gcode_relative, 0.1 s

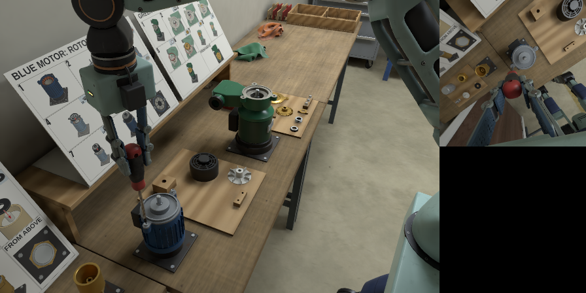R 563 203 318, 1 1 -100, -26 -97 -1, 31. Camera 167 527 719, 43 -67 -61, -84 -54 -1

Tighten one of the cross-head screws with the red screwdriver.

G91 G1 X0.1 Y0.7 Z-0.6 A-0.2 B0.0 C13.2 S0.5
